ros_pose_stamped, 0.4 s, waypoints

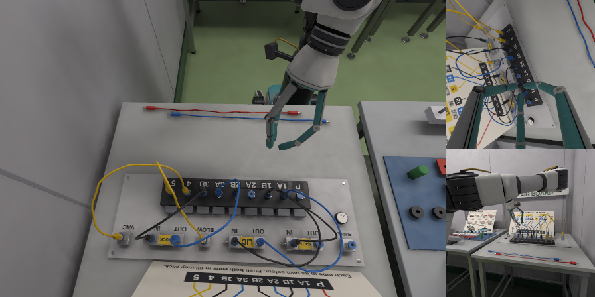R 527 -265 187, 39 -28 -88, -42 79 -44, 18, tips 0 -15 199, 13 8 199, -13 8 199. Base. Camera 762 -381 654, -43 0 -90, 3 100 -1
pose: {position: {x: 0.5275, y: -0.2653, z: 0.1873}, orientation: {x: -0.257, y: 0.934, z: -0.193, w: 0.156}}
gripper: {position: 0.0177}
thumb: {thumb_x: 0.0000, thumb_y: -0.0150, thumb_z: 0.1993}
index: {index_x: 0.0133, index_y: 0.0078, index_z: 0.1992}
middle: {middle_x: -0.0132, middle_y: 0.0076, middle_z: 0.1993}
base: {forward: 0.0000, left: 0.0000, turn_left: 0.000}

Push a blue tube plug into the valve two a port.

pose: {position: {x: 0.4456, y: -0.3325, z: 0.1618}, orientation: {x: -0.462, y: 0.862, z: -0.207, w: -0.009}}
gripper: {position: 0.0176}
thumb: {thumb_x: 0.0000, thumb_y: -0.0148, thumb_z: 0.1992}
index: {index_x: 0.0129, index_y: 0.0075, index_z: 0.1993}
middle: {middle_x: -0.0130, middle_y: 0.0072, middle_z: 0.1996}
